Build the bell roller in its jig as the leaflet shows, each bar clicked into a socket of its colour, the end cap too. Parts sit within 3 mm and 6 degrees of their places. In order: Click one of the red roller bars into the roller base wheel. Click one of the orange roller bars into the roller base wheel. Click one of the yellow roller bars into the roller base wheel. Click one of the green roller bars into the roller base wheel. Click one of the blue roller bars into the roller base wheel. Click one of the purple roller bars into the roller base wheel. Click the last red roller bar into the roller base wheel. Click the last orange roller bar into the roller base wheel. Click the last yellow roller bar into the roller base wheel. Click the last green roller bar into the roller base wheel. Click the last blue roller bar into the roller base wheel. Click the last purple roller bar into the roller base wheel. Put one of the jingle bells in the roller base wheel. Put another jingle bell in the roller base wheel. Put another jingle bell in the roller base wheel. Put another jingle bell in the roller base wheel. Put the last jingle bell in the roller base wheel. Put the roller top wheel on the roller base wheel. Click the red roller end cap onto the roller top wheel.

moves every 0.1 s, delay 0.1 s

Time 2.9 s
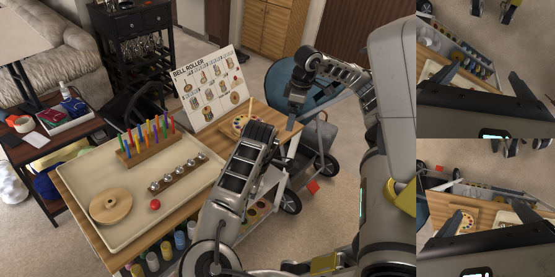C542 R572643433500600500460500408110e634619449 L526648356500600500460500408110e500598289

hold
B501500498
B503500492
B506500483
B509500474
B512500466
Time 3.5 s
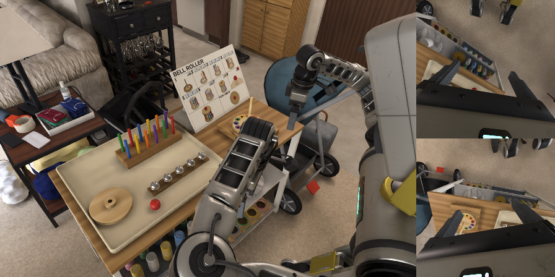C542 R575643435500600500456500410110e638619449 L526648360500600500456500410110e496598295

L500500501 B514499458
R501500500 B517499451
B519499445
B521499439
R500500500 B523499433
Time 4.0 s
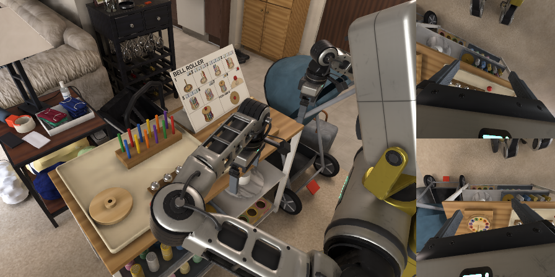C542 R589643443500600500440500420110e654619444 L526648379500600500440500420110e485598320

B525498428
B526498424
B527498421
R501500500 L501500500 B528498419
B528498418
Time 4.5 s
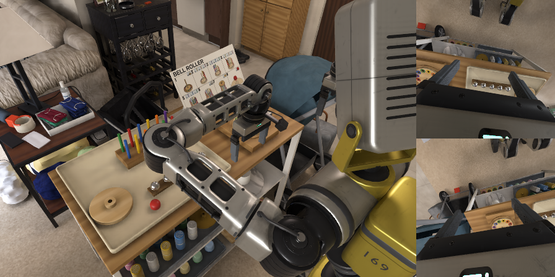C542 R612642450500600500420500441110e675619432 L534648406500600500420500440110e478598362

B528498417
B528498417
B528498419
B527498422
B526498425
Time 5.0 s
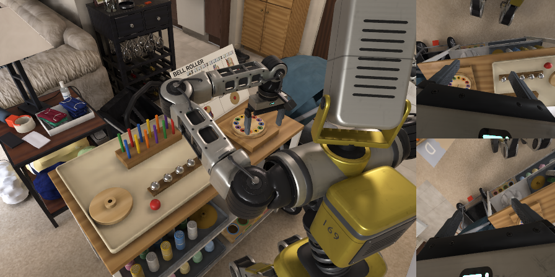C542 R638643450500600500405500468110e692619414 L550648432500600500405500468110e483598407

B525498428
B523498433
B521499439
R500500500 B519499445
B517500452
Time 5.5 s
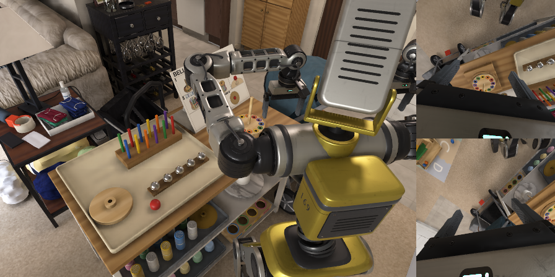C542 R658643444500600500400500492110e702619396 L568648448500600500400500492110e497598440

B514500459
R499500500 L499500500 B511500467
B508499475
B506500484
R500500501 B503500492
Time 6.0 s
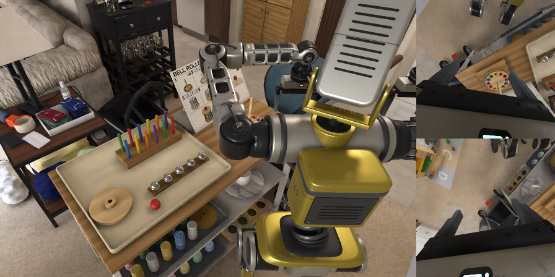C542 R666643440500600500400500503110e705619387 L578648454500600500400500503110e506598454

L499500500
hold
hold
hold
L496500501500499500500
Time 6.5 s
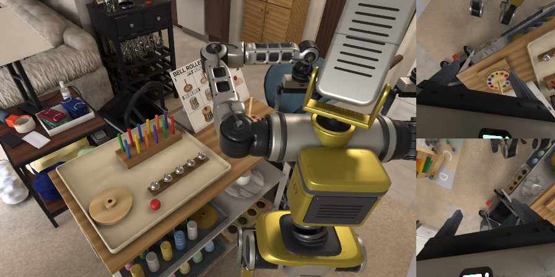C542 R667643440500600500400500503110e705619387 L578648454500600500400500503110e506598454

L491501502500497500478
L483502504500494500500
L476504507500492500470
L467505509500489500500
L461505511500487500479
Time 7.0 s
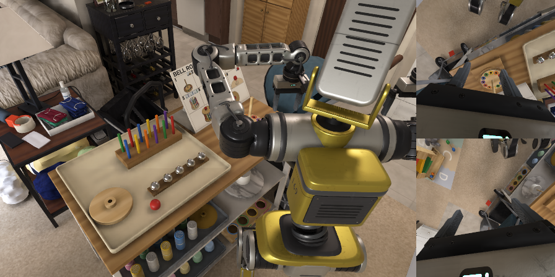C542 R667643440500600500400500503110e704619387 L567649457500600500400500491066e495600452

L456506512500486500500
L454508512500485500482
L453508512500484501500
L452507512500484501500e464505476
L452506513500484500500e466505474
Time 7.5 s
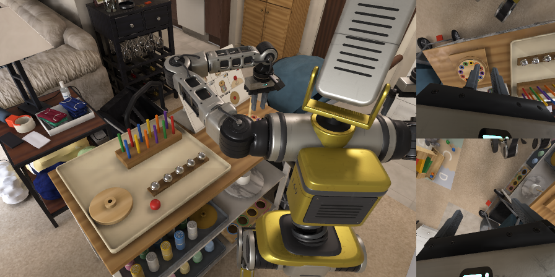C542 R667643440500600500400500503110e705619387 L542653463500600500407500463026e474604441

L452506514500484500500e469506473
L451506514500484500500
L452506513500484500500
L452506513500485501500
L452507513500485501500
